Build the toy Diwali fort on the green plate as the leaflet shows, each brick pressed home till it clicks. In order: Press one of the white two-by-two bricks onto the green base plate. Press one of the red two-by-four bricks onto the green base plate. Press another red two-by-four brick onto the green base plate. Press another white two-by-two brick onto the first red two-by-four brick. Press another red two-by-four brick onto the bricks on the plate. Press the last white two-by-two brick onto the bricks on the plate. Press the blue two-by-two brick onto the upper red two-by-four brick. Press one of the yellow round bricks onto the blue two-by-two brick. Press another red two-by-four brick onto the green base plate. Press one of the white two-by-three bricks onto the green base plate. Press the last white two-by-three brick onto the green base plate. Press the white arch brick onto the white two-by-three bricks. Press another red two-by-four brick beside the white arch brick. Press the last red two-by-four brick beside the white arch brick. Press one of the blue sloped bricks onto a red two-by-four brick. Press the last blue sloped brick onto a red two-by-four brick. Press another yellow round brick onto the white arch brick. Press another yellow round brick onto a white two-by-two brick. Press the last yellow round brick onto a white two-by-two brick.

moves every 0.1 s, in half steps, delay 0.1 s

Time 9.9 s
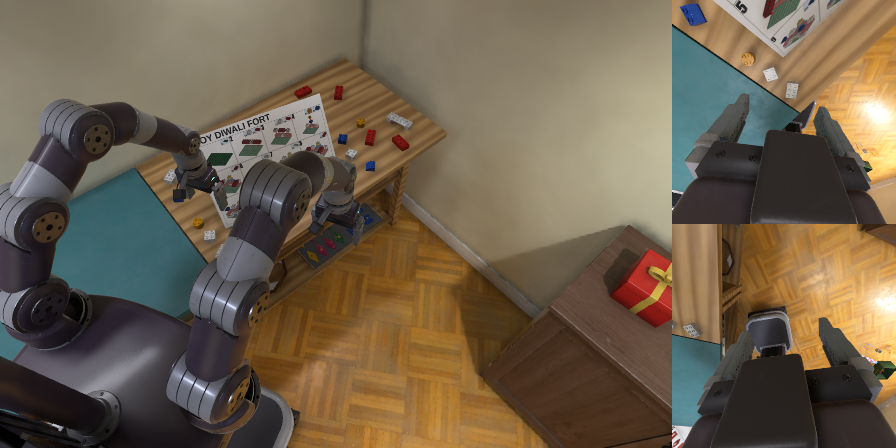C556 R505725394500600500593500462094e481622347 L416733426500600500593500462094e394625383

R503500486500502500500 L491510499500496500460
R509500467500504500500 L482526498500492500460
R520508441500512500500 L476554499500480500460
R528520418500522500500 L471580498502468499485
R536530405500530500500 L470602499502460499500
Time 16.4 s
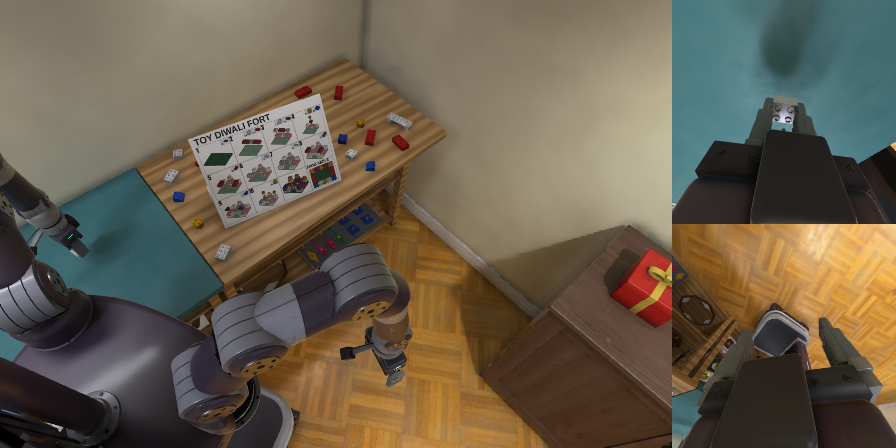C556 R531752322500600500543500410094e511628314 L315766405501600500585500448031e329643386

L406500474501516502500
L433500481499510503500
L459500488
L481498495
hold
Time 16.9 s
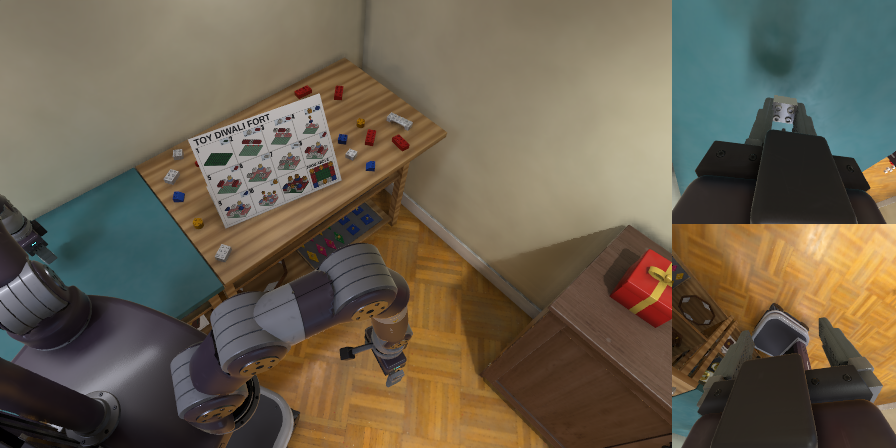C556 R531752321500600500543500410094e511628314 L296766400500600500579500439031e317645379

hold
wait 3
L501500497
hold
hold
hold
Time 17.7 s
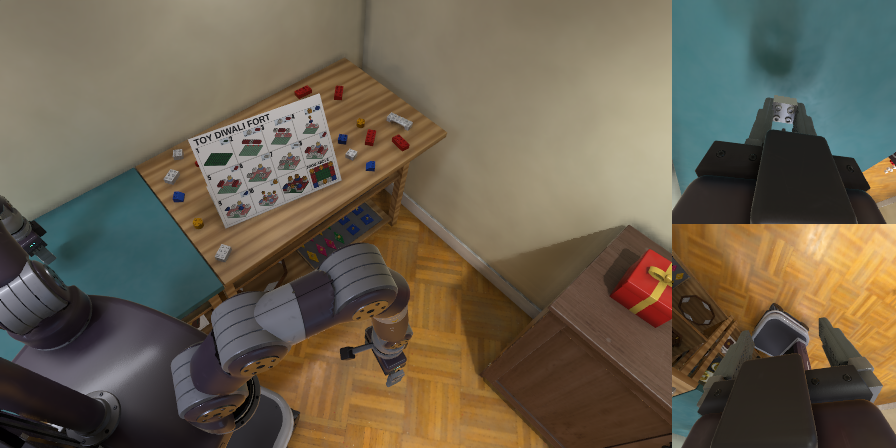C556 R531752322500600500543500410094e511628314 L296766400500600500579500439031e317646379

B502500500
B507498499
B514496497
B521495496
B529493495
B535491494
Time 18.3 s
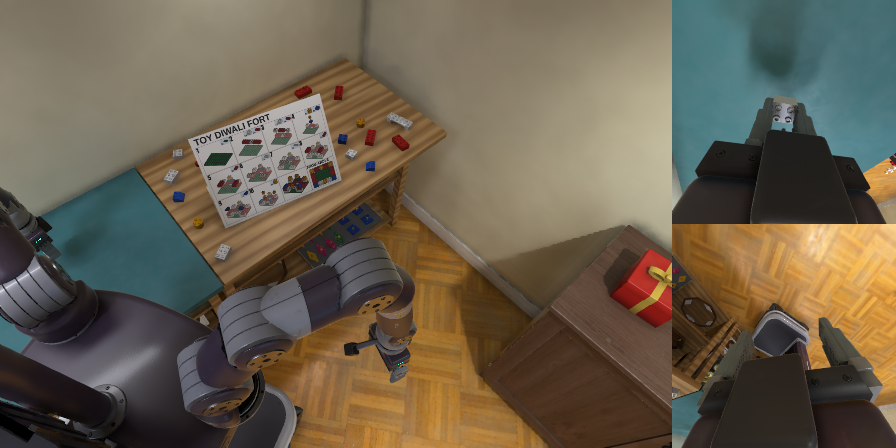C556 R533751324500600500542500409094e515628318 L299766404500600500579500439031e321646384

B541489492
B548488491
B553487490
L503498501 B557485490
B561484489
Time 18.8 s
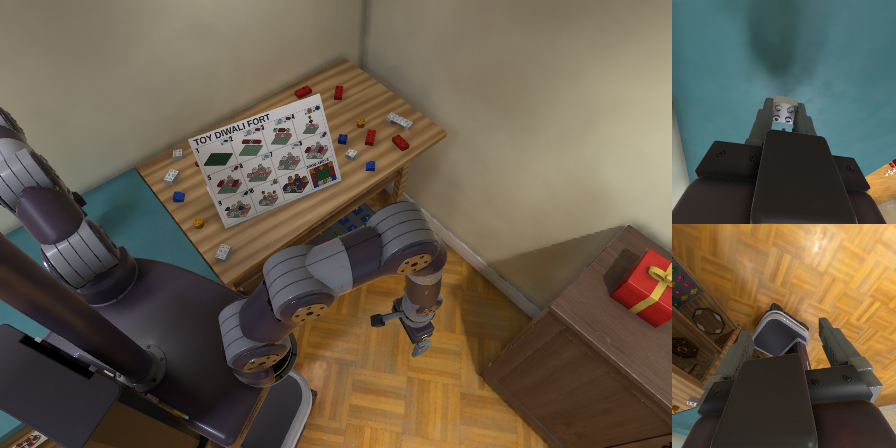C556 R549752340500600500539500408094e530628334 L318766428500600500577500436031e338646406

B564484488
B567483487
B569482487
B569482488
B568482488
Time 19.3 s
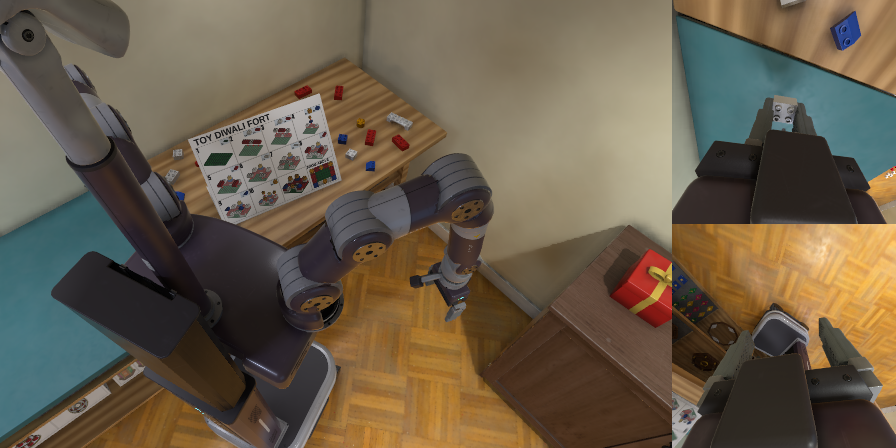C556 R574752363500600500535500406094e554628357 L347766461500600500574500433031e366646438

B568482487
B567483487
B564484488
B561484489
B557485490
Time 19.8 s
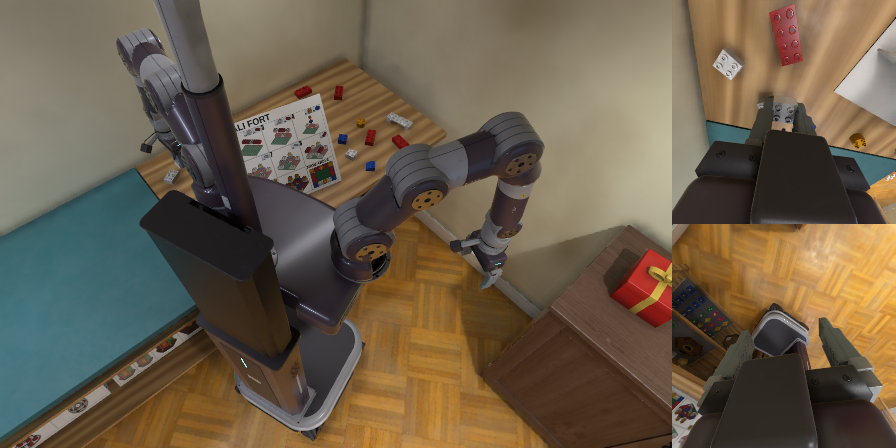C556 R600752385500600500531500405094e579628380 L378766494500600500571500429031e395646469

B553487491
B548488491
B542489492
B535491493
B529493495
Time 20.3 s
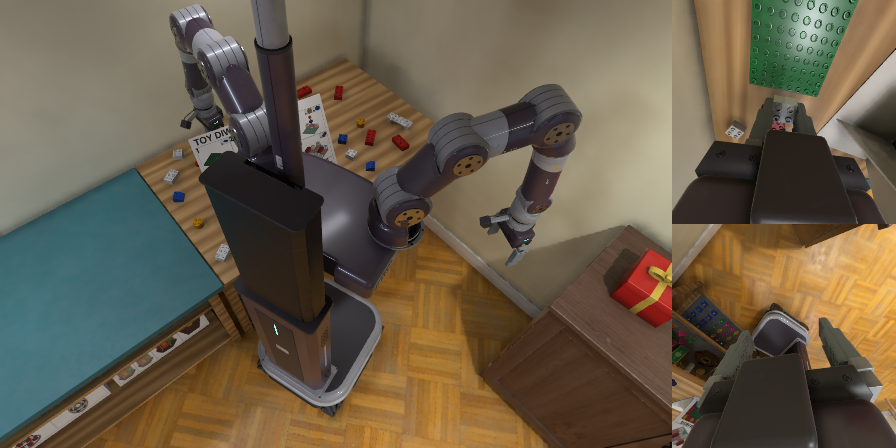C556 R620752401500600500527500404094e599628396 L402766517500600500568500427031e418645492

B521495496
B515496497
B507498499
hold
hold
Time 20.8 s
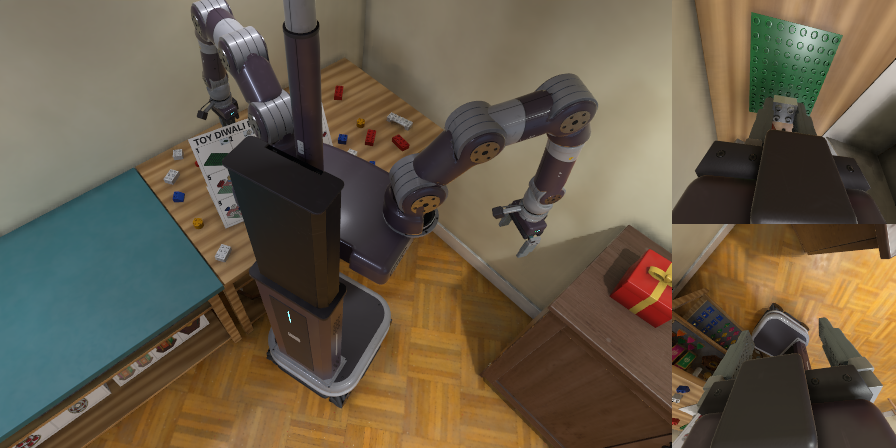C556 R628752407500600500526500403094e607628402 L411766526500600500567500426031e428645501

hold
hold
hold
hold
hold
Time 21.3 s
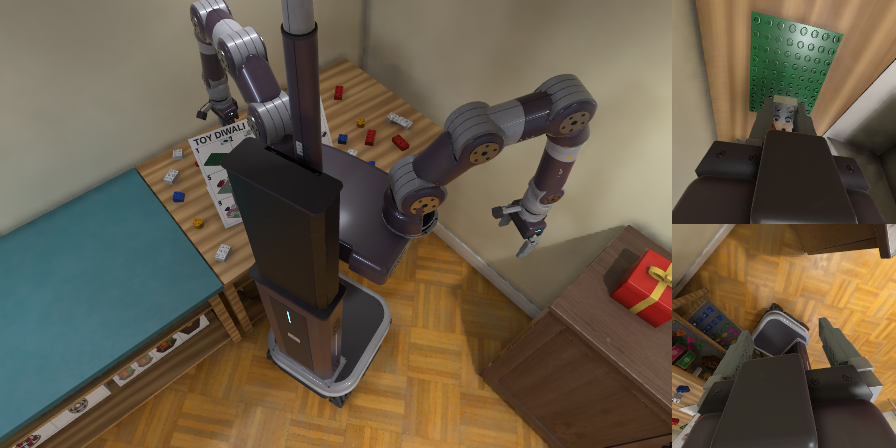C556 R628752407500600500526500403094e607628402 L411766525500600500567500426030e428646501

L498494504
L494492513
L489506528
L484524540500502500500
L482538544
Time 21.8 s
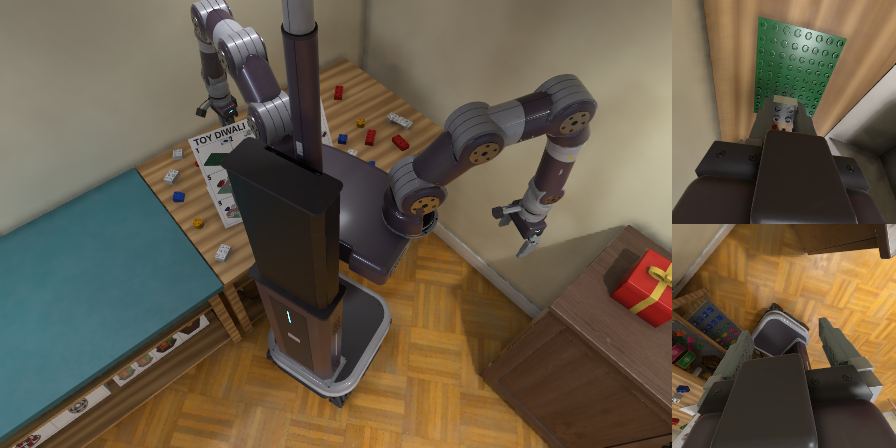C556 R628752406500600500526500403094e607628402 L410765528500600500567500426030e427647502

L483544538
L490538525
L496524512
L499510503
hold
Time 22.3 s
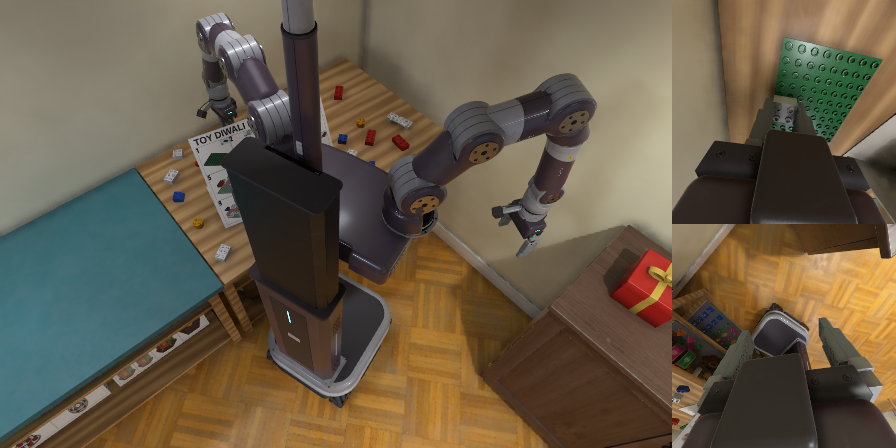C556 R628752407500600500526500403094e607628402 L406776537500600499567499426030e426660506

hold
hold
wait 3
L502500499500502500500
L504504500
L504506500
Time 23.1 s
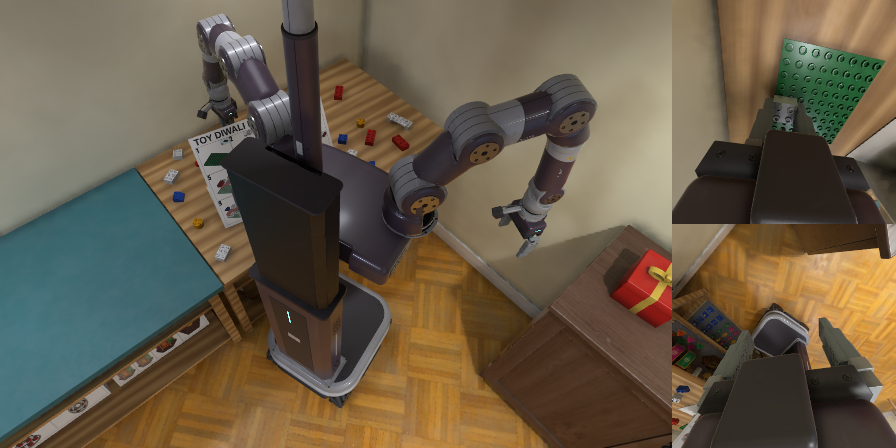C556 R628752407500600500526500403094e607628402 L407776537500600500566500425030e427660506

L502506499
L499506498
L499508498
L499514498
L499518498
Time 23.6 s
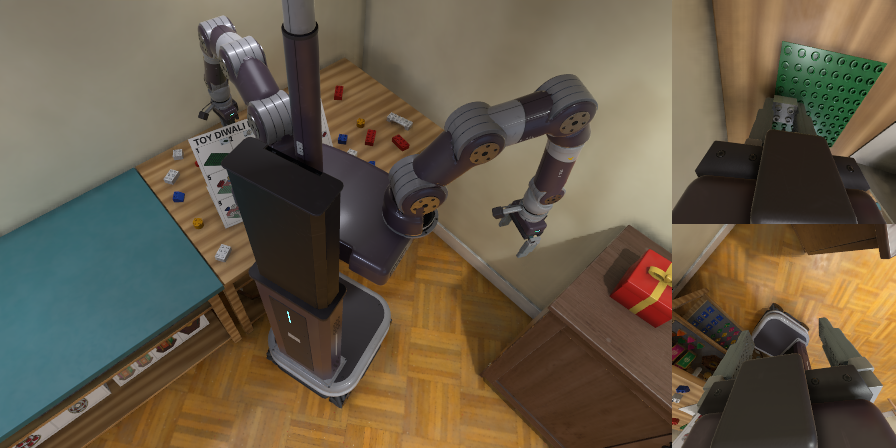C556 R628752406500600500526500403094e607628402 L407778538500600500566500425030e427662506

hold
hold
hold
L501504497
L500498496
L500496496
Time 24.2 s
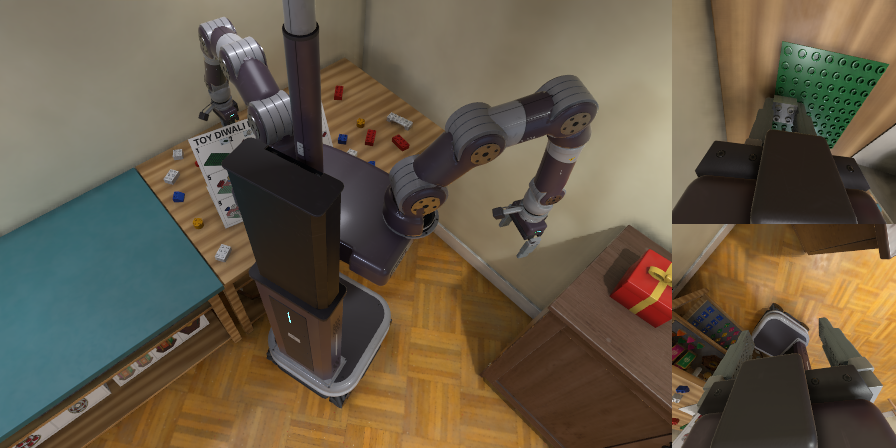C556 R628752406500600500526500403094e607628402 L407778538500600500566500425030e427662506

L501496497500500500514
L499496498500500500511
hold
hold
hold
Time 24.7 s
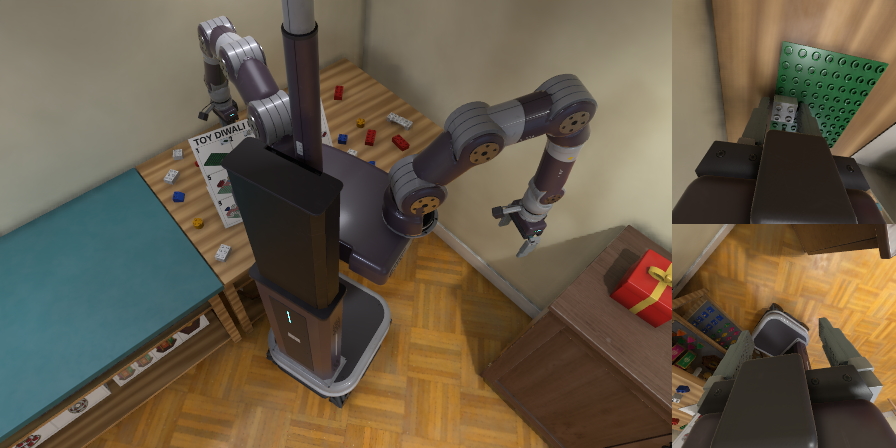C556 R628752407500600500526500403094e607628402 L407778537500600500566500425041e427662506

hold
L502486499
L502474499
L499458498
L499448494
L491454482500496500500
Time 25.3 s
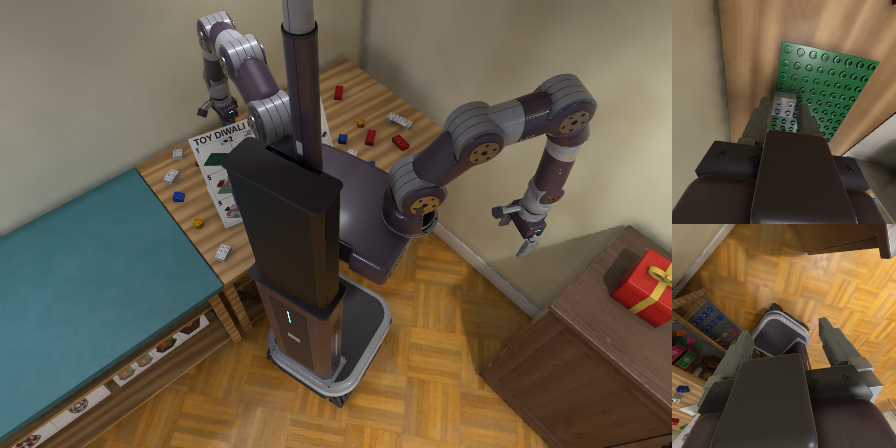C556 R628752407500600500526500403094e607628402 L407773538500600500566500425041e427657506

L480472468500488500504
L464486445500476500500
L452496421499464498500
L444504408499458498500
L441510407500456500500
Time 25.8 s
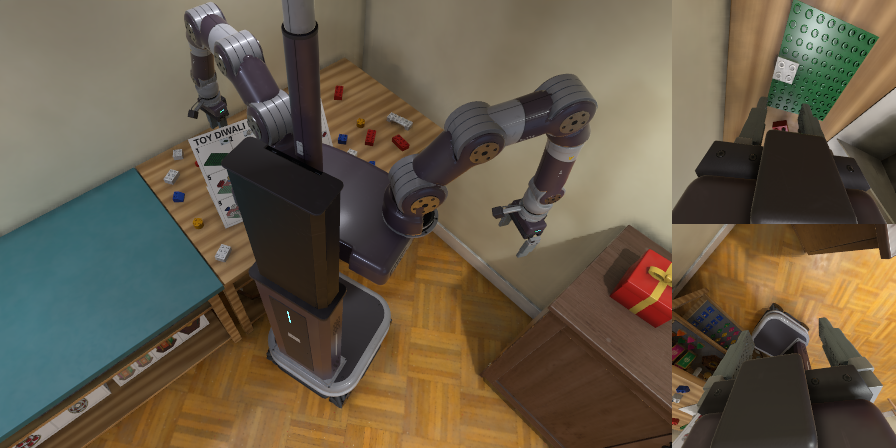C556 R628752407500600500526500403094e607628402 L401766529499600500575501434045e422649499

L447518417500460500500
L457522433498468501500
L473522456498480501500
L487520475498490501500
L494510490
